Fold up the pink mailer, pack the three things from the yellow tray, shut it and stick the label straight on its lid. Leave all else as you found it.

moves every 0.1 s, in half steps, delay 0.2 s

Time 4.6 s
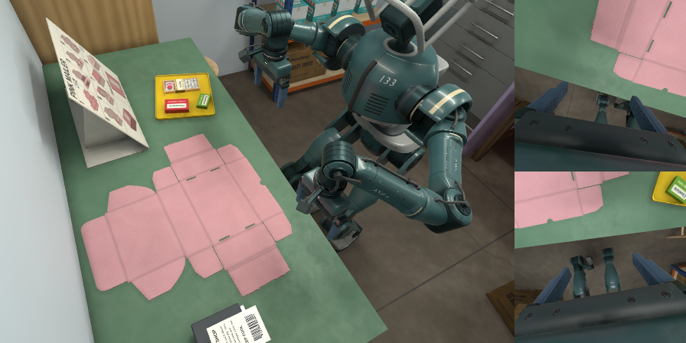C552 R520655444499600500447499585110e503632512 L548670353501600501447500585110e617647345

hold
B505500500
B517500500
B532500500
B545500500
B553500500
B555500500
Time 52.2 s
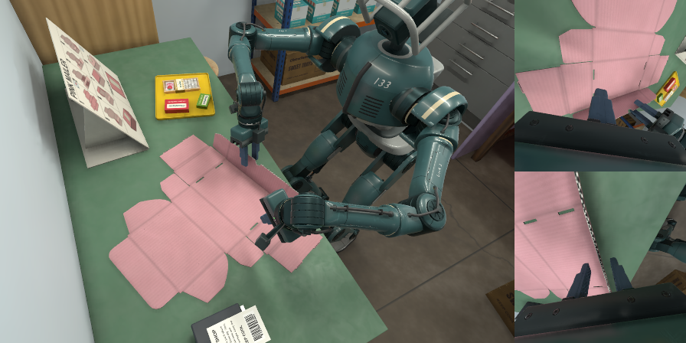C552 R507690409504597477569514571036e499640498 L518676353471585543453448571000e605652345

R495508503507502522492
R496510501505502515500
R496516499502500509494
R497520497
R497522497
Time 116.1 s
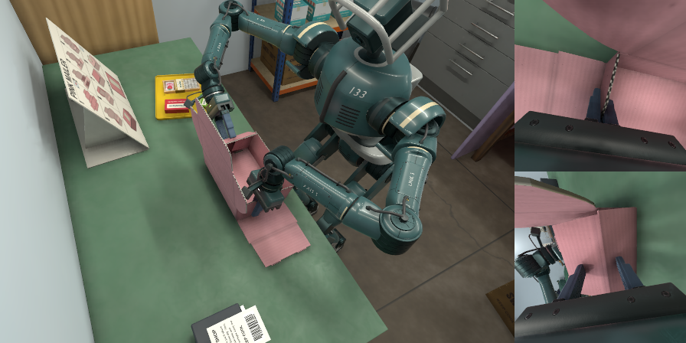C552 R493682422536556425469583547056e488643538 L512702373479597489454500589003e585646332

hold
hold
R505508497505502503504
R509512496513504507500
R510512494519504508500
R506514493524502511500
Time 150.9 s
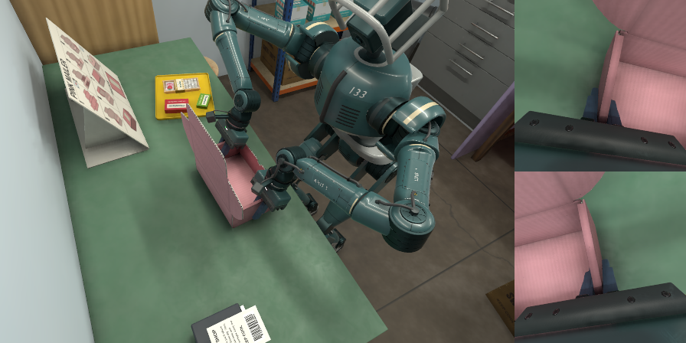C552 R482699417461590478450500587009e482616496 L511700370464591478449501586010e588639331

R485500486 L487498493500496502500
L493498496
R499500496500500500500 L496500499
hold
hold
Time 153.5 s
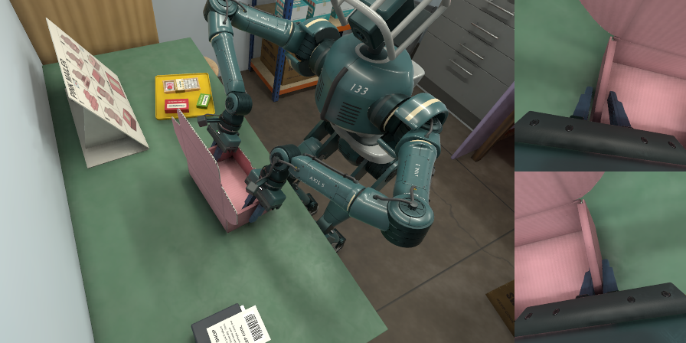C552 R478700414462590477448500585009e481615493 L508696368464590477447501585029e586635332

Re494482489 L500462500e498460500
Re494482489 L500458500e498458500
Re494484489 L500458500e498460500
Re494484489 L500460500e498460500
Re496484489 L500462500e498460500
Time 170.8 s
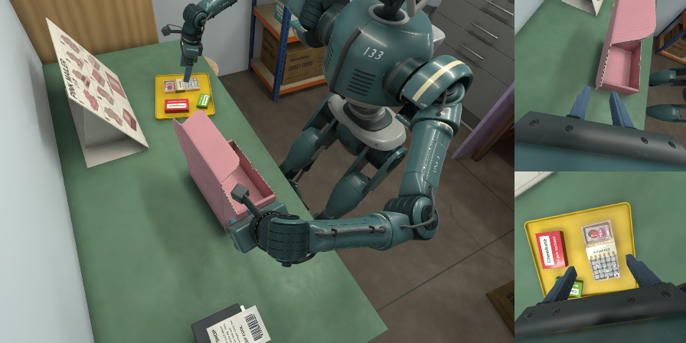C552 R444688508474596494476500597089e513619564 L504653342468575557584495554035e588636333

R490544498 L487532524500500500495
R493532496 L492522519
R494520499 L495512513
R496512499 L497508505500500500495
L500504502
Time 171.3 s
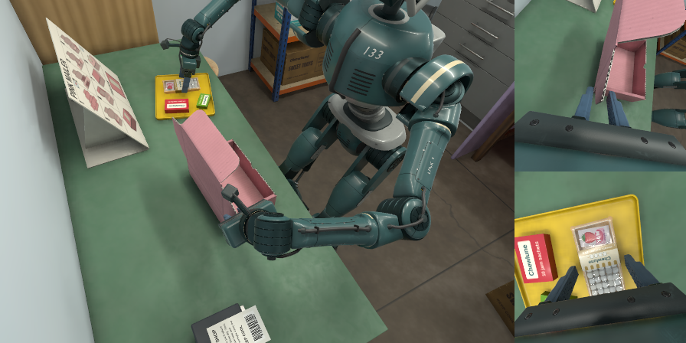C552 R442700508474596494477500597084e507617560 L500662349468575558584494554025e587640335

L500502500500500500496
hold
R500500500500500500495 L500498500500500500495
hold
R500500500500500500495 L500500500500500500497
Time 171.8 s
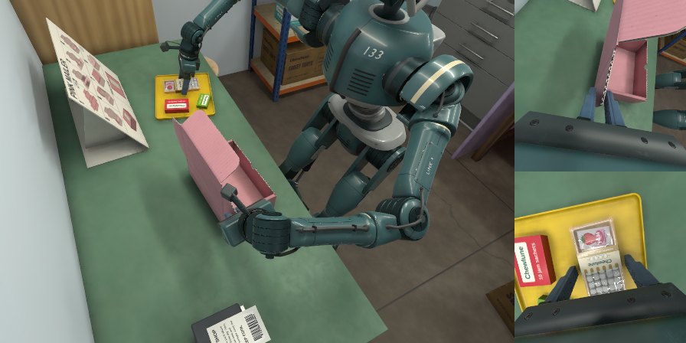C552 R441702508474596494477500597084e506617560 L500664350468575558584494554016e587641336

hold
R500500500500500500495 L500500500500500500497
hold
R500500500500500500495
hold
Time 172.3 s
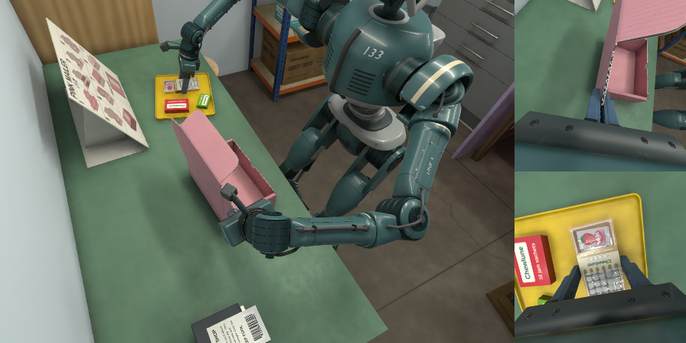C552 R441702508474596494477500597069e506617560 L500663350468575558584494554003e587641336

hold
L500500500500500500505
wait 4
R501472496
R502444490
R505442487500498500500
R510454484500496500500
R512462474500494500500
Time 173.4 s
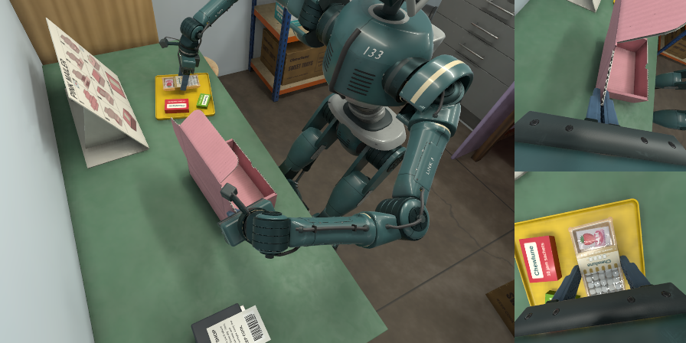C552 R441696507474596494477500597069e508617561 L500663350468575558584494553003e587641336

R519468461500492500500
R525470444500492500500
R529472431500492500500
R534474419500492500500
R540478410500492500500
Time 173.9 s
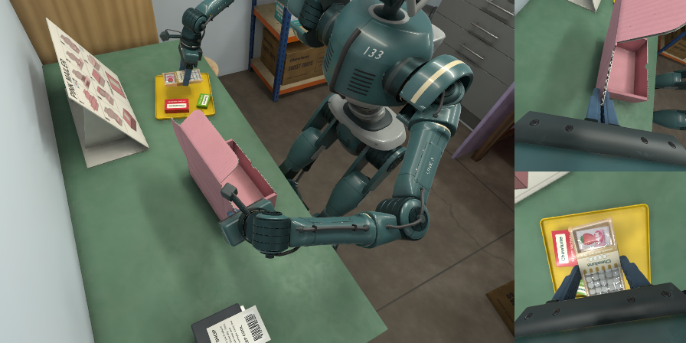C552 R446685497474596492471500596069e508616561 L500663350468575558584494554003e587641336

R541480405500492500500
R541484405500492498500
R541488407500490498500
R540492412498490500500
R539494416498492500500e459480436
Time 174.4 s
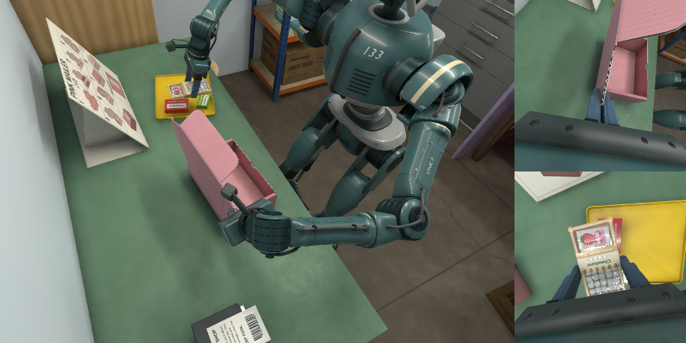C552 R457679470475597491464499593069e493611546 L500663350468575558584494553003e587641336

R539494416500492500500
R539494414500492500500
R539496414498492500500
R537496416498492500500e473486418
R539498416500490500500
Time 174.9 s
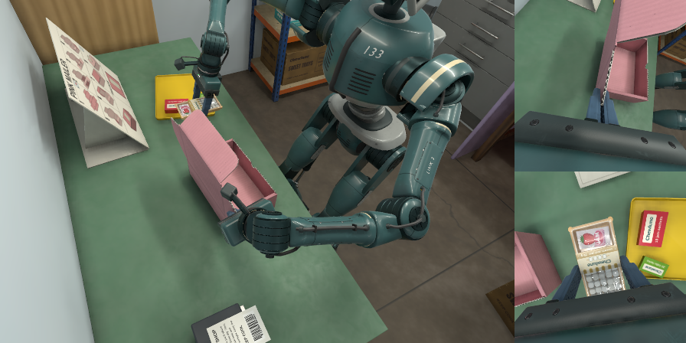C552 R467678449476597490457499590069e484607531 L500663350468575558584494553003e587640336

R541498417500490500500
R540496419498492500500
R540498421498494500500
R540500421500496500500
R540500421e503494413
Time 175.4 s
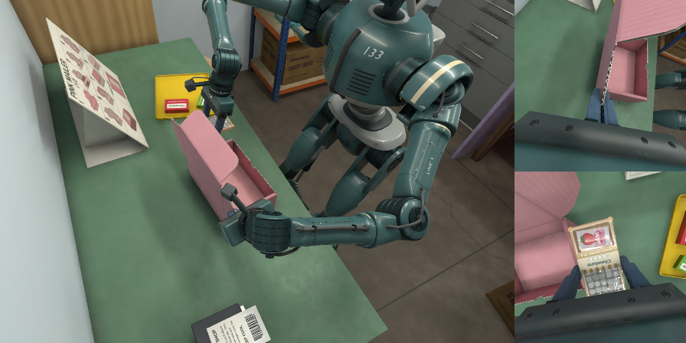C552 R478677426477597487450500587069e478604507 L500663350468575558584494554003e587641336

R539502425500498500500
R538502428
R538502428498498500500
R536500430
R535502434
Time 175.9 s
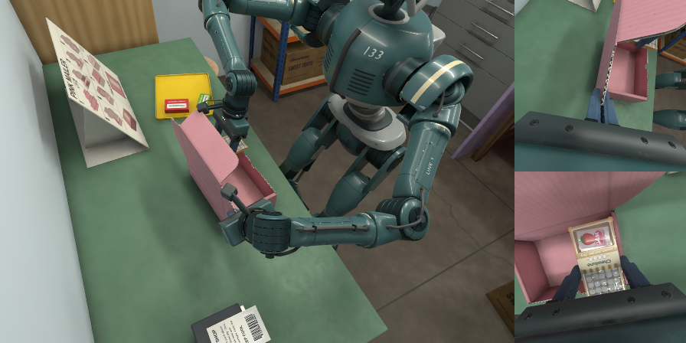C552 R489677405478597487448499585069e479604484 L500663350468575558584494554003e587641336

R534504438
R534504440500498502500
R531504443
R525504450498498500500
R515502470
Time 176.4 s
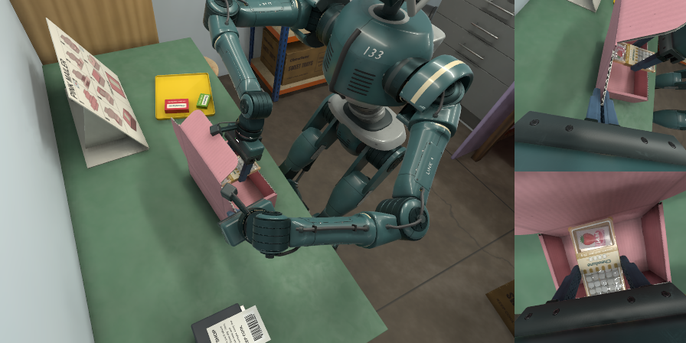C552 R499678385477596487447499585069e487607462 L500663350468575558584494554003e587641336

hold
R500500498
R500500500
R500504500
R498522500
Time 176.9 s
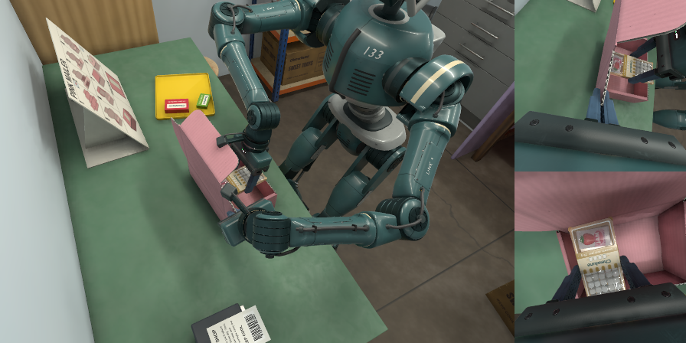C552 R502679380478596486446500584069e488608459 L500663350468575558584494554003e587641336

R496546499
R498562500
R498564498
R498562500
R498554500
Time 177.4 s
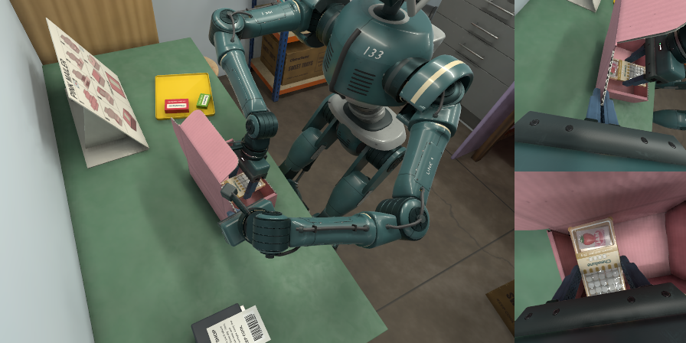C552 R501687379478596486446500584069e489613458 L500663350468575558584494553003e587641336

R498542500
R500530498
R500518500
R500510500
hold
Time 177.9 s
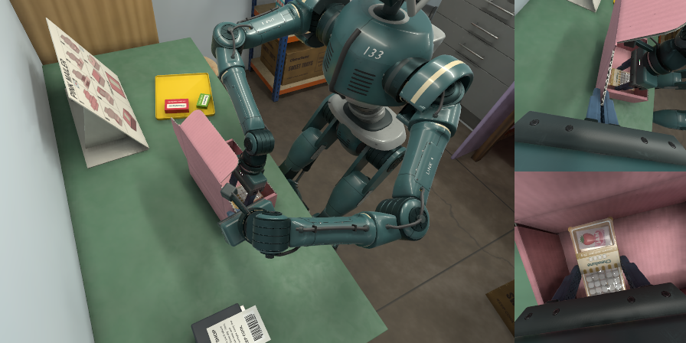C552 R501701379478596486446500584069e490620456 L500663350468575558584494553003e587641336

R500502500
hold
hold
R500500500500500500514
R500500500500500500513
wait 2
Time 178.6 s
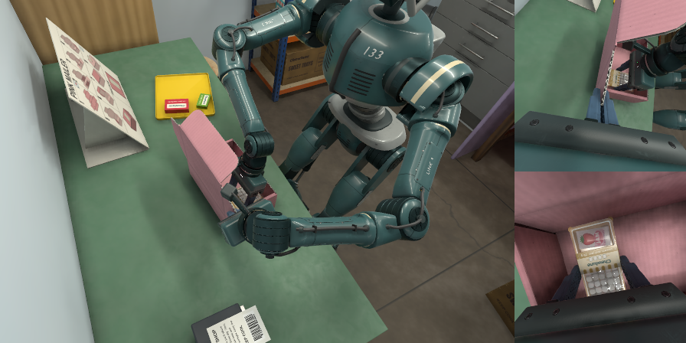C552 R501702379478596486446500584070e490621456 L500664350468575558584494554003e587641336

R500484502
R501456504
R503436507
R502430511
R495430521500500500503
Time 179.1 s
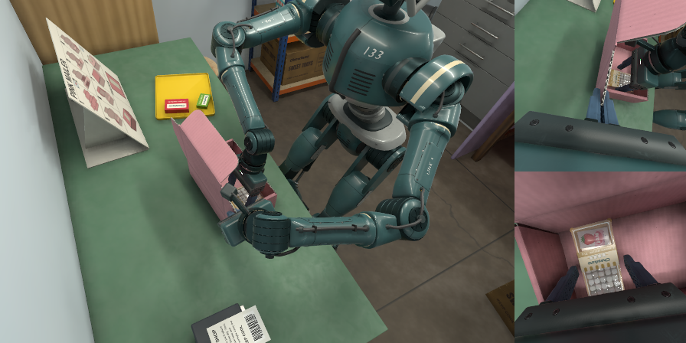C552 R501698379478596486446500584082e489618457 L500663350468575558584494553003e587641336

R485432540
R476446554502502500495e476456552
R470470561502506500500
R465490566500508500500
R457498575500510500500
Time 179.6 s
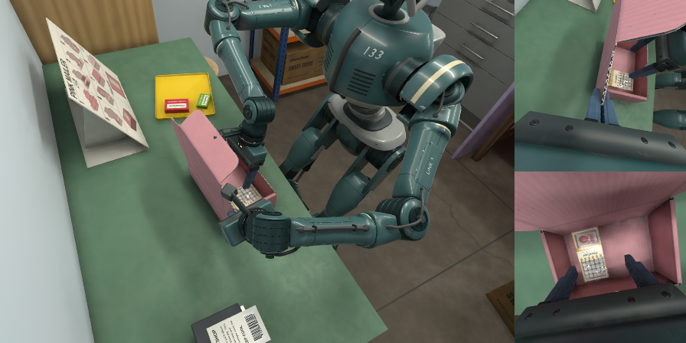C552 R498680388477596486447500585084e484607466 L500663350468575558584494554003e587640336

R451498582500510502497
R448498587500510502500
R446498588500510500500
R448500589502512500500
R450500589502512502500
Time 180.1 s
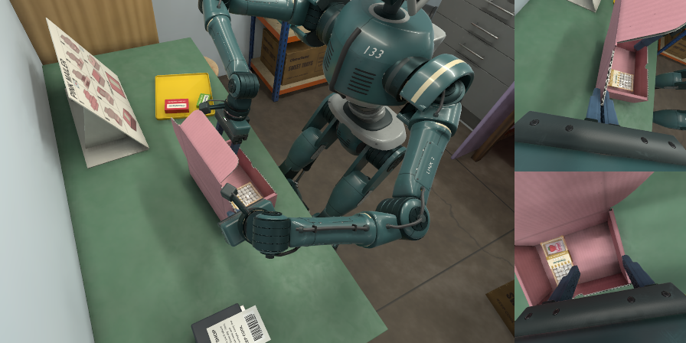C552 R487678409475596487454500589077e478604488 L500664350468575558584494553003e587640336

R450502587500512502500
R452504590500514500503e513500591
R454506588500514502500
R454506588502514502497
R452506588502514502500
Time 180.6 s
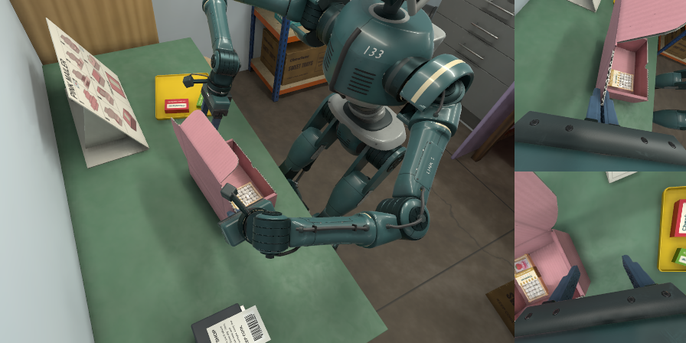C552 R472678434473596490465500594077e479605514 L500663350468575558584494554003e587641336

R453508584500512502500
R454510580500512500500
R452514578500512500500e530508558
R449516575500512502500
R449522573502510502500
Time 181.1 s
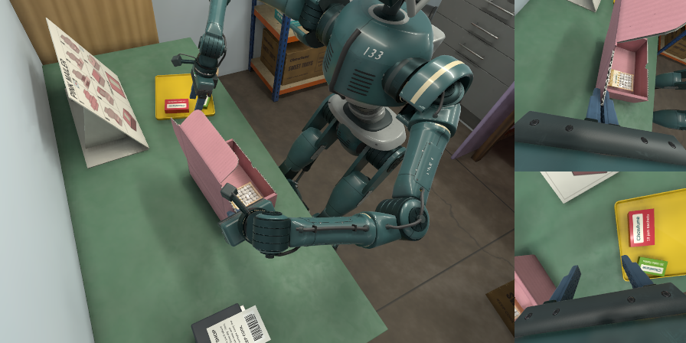C552 R460680457471595493477500597074e487609536 L500663350468575558584494554003e587641336

R450534569502508500500
R457540556500508500500
R467544538500508502500
R475550519
R479558504
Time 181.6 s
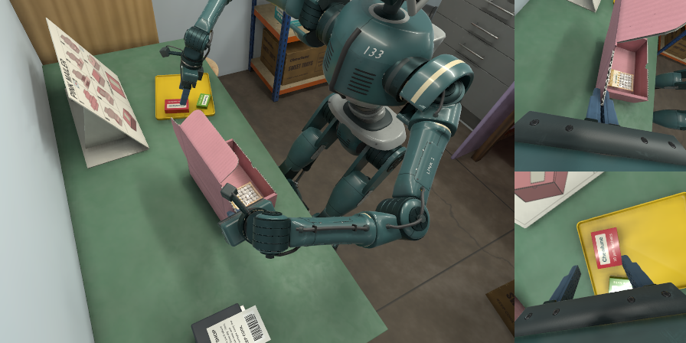C552 R445689477470595496486500599074e494613547 L500663350468575558584494553003e587640336

R484552497
R490534498
R496516499
R498506500
hold
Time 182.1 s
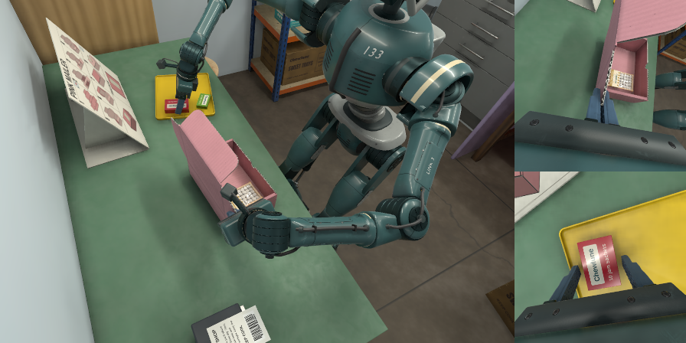C552 R441701479469595496487500599074e491615543 L500664350468575558584494553003e587640336

hold
R500500500500500500495
hold
R500500500500500500495
hold
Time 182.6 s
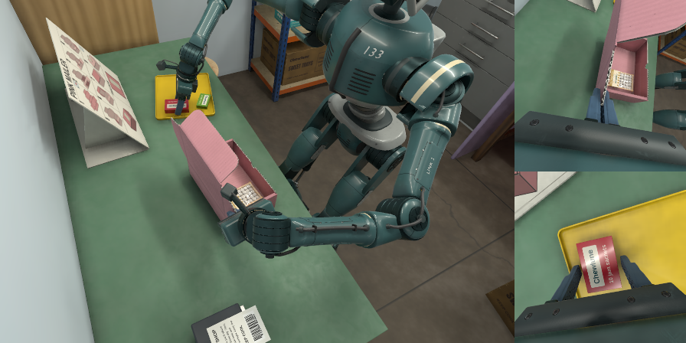C552 R441702478469595496487500599069e490615543 L500663350468575558584494554003e587640336

R500500500500500500495
hold
R500500500500500500495
hold
R500500500500500500495
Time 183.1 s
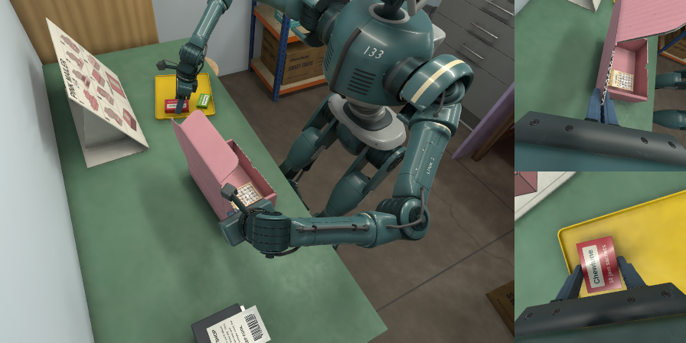C552 R441702478469595496487500599058e490615543 L500663350468575558584494554003e587640336

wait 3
R503468497
R504440493e508480510
R507436485500496500500
R513448478500492500500
R523454462500490500500
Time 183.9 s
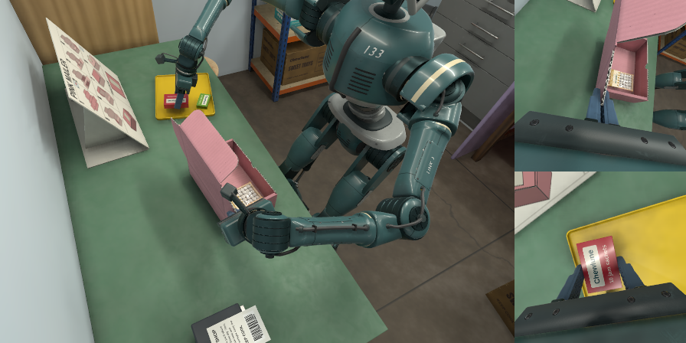C552 R442692477469595496486500599058e492612544 L500663350468575558584494554003e587640336

R531458443500486500500
R543464425500484500500
R551470417500484500500e473480453
R553476415500482500500
R551482415500482500500
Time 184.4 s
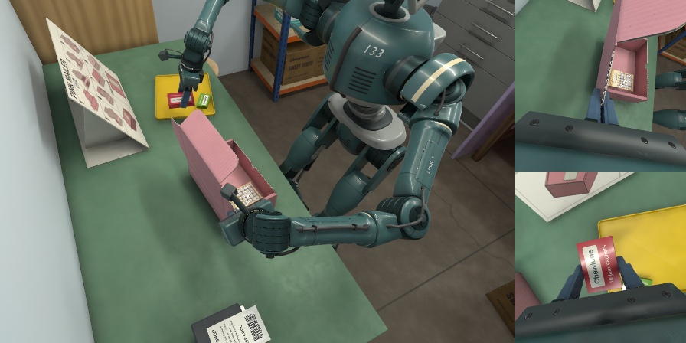C552 R452681460469595492473500596058e487609537 L500664350468575558584494553003e587640336

R553488417500484498500
R555492418500486498500
R553490417498484500500e479484426
R550492419498484500500
R551492417500486500500
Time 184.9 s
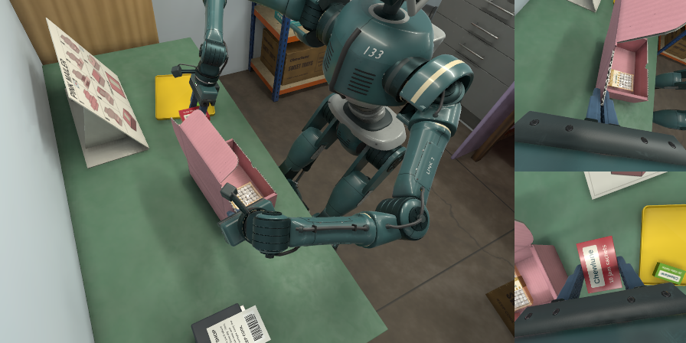C552 R465678439471595488460499592058e481606523 L500663350468575558584494553003e587640336

R551496415500486500500
R551498415498488500500
R551502417498490500500
R551508417e506500407
R546518422500496500500
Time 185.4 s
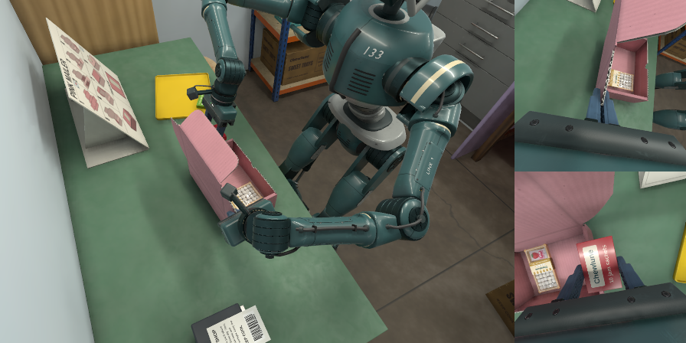C552 R479677416473595484449500586058e478604500 L500663350468575558584494553003e587641336

R530530437
R514542456
R498558471
R489572477
R485572482
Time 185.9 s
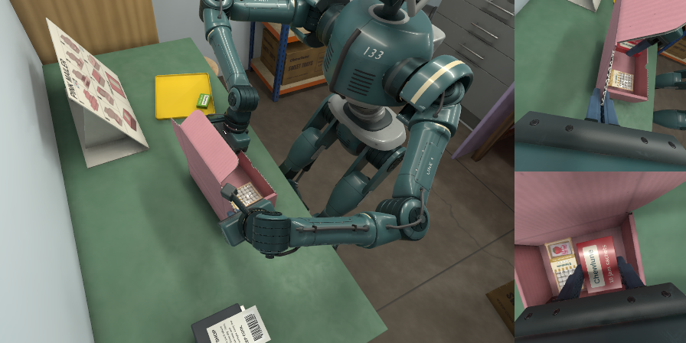C552 R487685399474595484447500585058e480607479 L500663350468575558584494554003e587641336

R487560487
R489540494
R495522497
R496510499
R498504500
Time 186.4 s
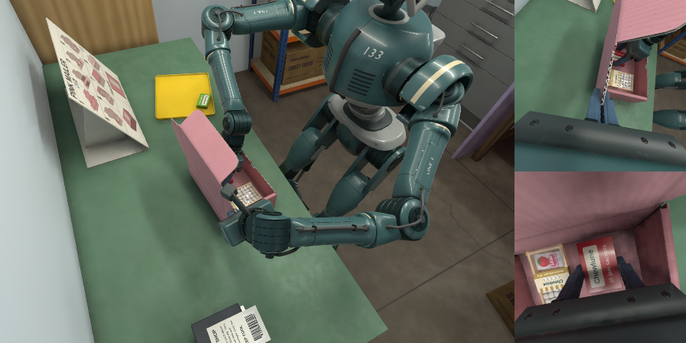C552 R484701395474595483447500585058e481618473 L500663350468575558584494553003e587641336

hold
R500500500
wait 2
R500500500500500500514
R500500500500500500512
hold
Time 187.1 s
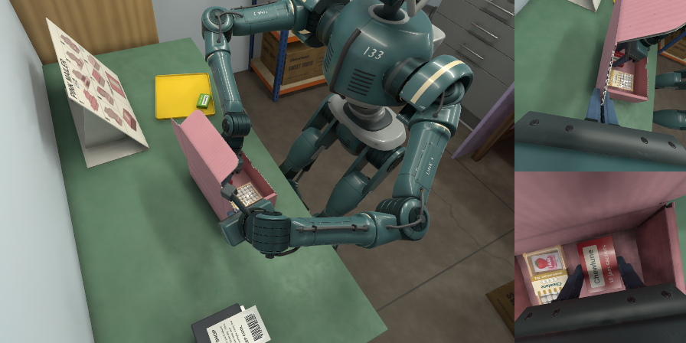C552 R484702395473595483447500585058e481618473 L500663350468575558584494554003e587641336

hold
R502496502
R507474506
R513450507
R516436510500498500504
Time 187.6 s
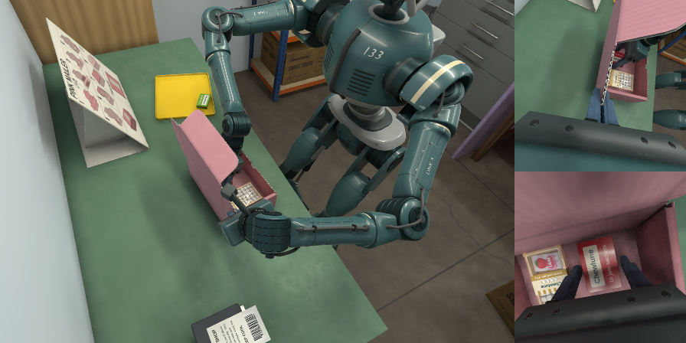C552 R484701395474595484447500585070e481617474 L500664350468575558584494553003e587641336

R515432516
R514430521502500498500
R511434527503502497500
R499454541501508494500e493466540
R488476557501516494503
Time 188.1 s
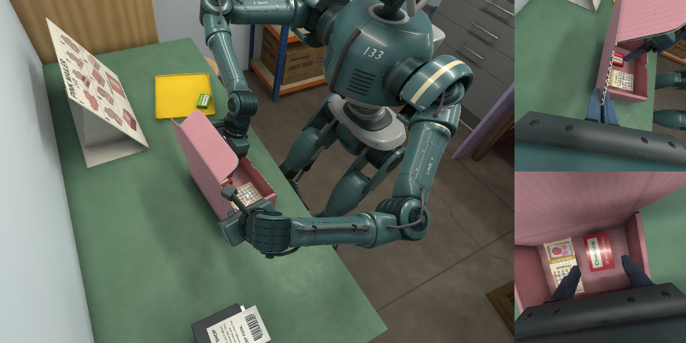C552 R488685399474595483446500584074e480609478 L500663350468575558584494554003e587641336

R476488574504520493500
R466494589504520493500
R463496592502522492500
R467498593502522492503
R472502590504522493500
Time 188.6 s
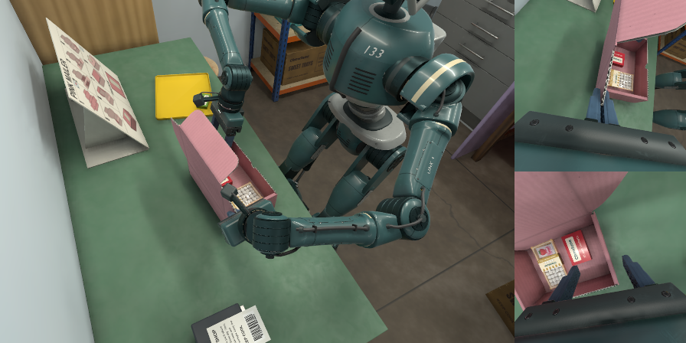C552 R483677416477597489458501591077e478603495 L500664350468575558584494553003e587640336

R476506591504520493500
R478506591503520495500
R480506592501522494500
R480510590502522492500e529506582
R480512590504520493505
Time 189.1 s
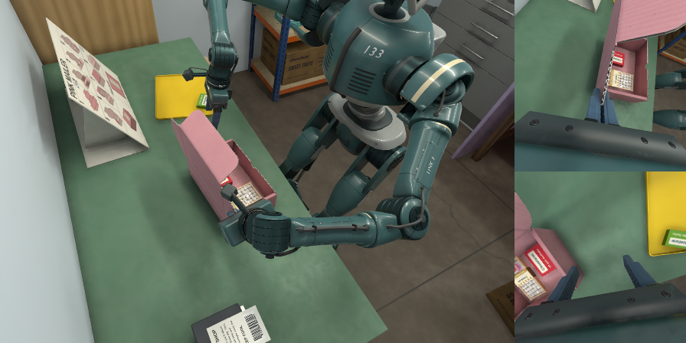C552 R476678442482598494478502597080e480606520 L500664350468575558584494553003e587640336

R481512586504520493500
R479514586503520495500
R477518585503518495497
R476522583501516494500
R475530578501514496500
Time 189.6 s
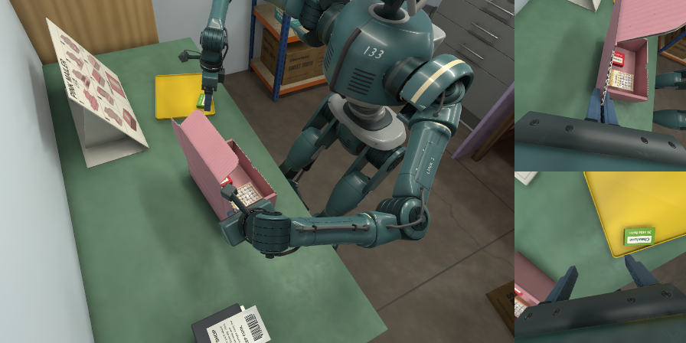C552 R469682469488599499499501600084e492610545 L500663350468575558584494554003e587640336

R476538573503512497500
R482542553503510497500
R489546532500508498500
R493554515500506500500
R495556503
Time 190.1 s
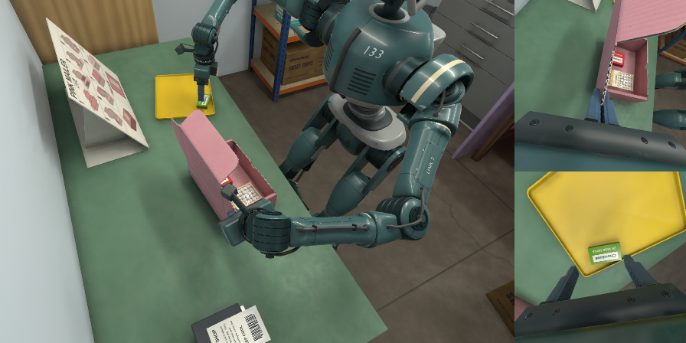C552 R464690486493600501510499600082e499614553 L500663350468575558584494554003e587640336

R496542499
R496524499
R498510500
hold
hold
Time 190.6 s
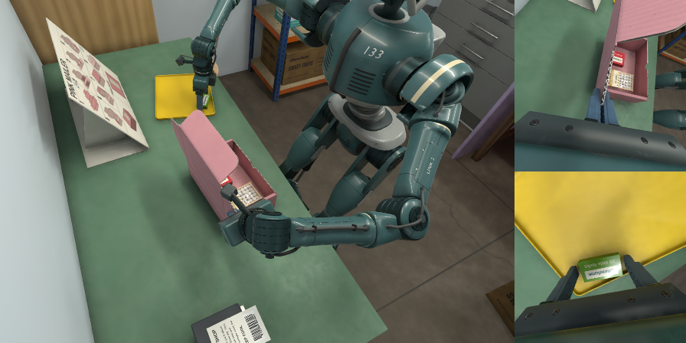C552 R462703488493600502513499599082e497616551 L500663350468575558584494554003e587640336

R500500500500500500495
hold
R500500500500500500495
hold
R500500500500500500495
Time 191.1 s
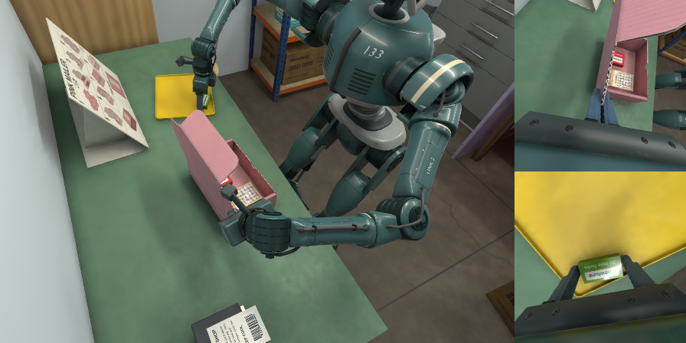C552 R462703488493600502513499599073e497616551 L500663350468575558584494554003e587640336

hold
hold
R500500500500500500495
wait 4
R498470498
R497440493500498500500
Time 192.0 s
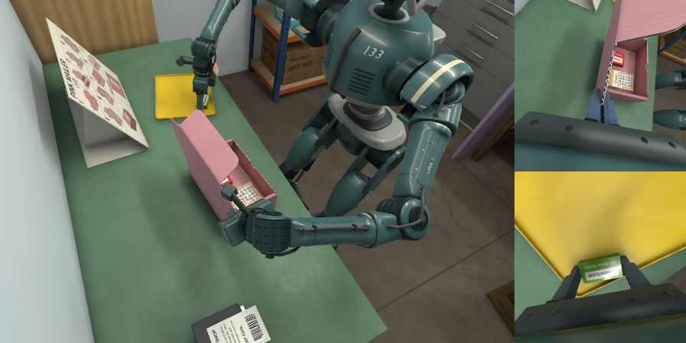C552 R462703488493600502513499599069e497616551 L500663350468575558584494554003e587640336

R501436486500494500500
R507446479500488500500e497484495 Le500500500
R517452461500482498500
R525456442500478500500
R533462425502476500500
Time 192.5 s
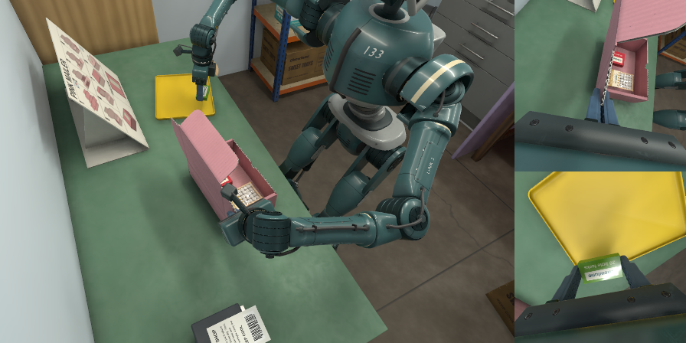C552 R464687482493600501504500600069e497613551 L500663350468575558584494554003e587640336

R538468412500474500500
R538476408500474500500
R536482412500474500500
R533486413498476500500e464478422
R531488413498478498500
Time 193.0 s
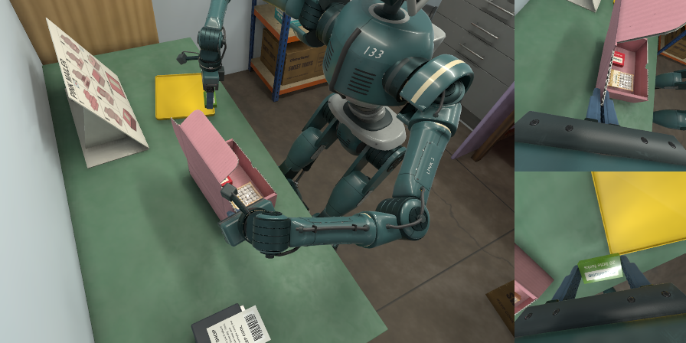C552 R473680462492600500482499598069e488609539 L500663350468575558584494553003e587640336

R530490410500478500500
R533494407500476500500
R534494409498476500500
R534496409498478500500e489490410
R536500410498482500500
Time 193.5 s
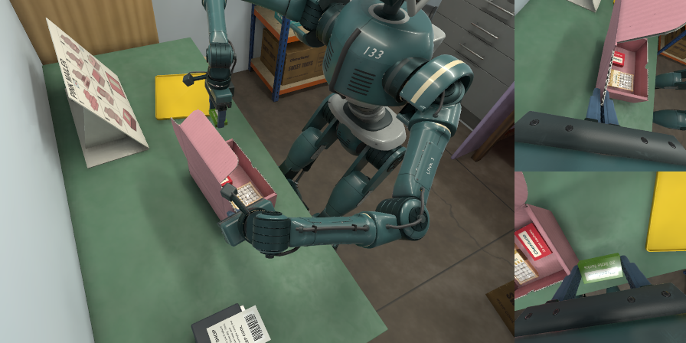C552 R482677437493600498461499592069e479604515 L500663350468575558584494554003e587640336

R538502410500486500500
R542510413500490500500
R540520419498492500500
R532532439498494500500
R519544461
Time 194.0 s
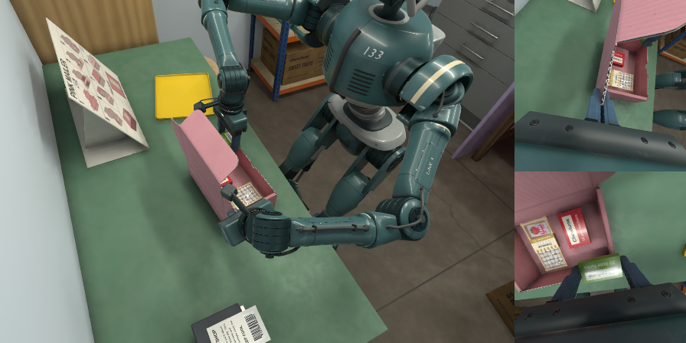C552 R493679412493600498448499586069e478604489 L500663350468575558584494554003e587641336

R511560480
R504572491e503532478
R501572496 Le500498500
R498564500e503532488
R500546502
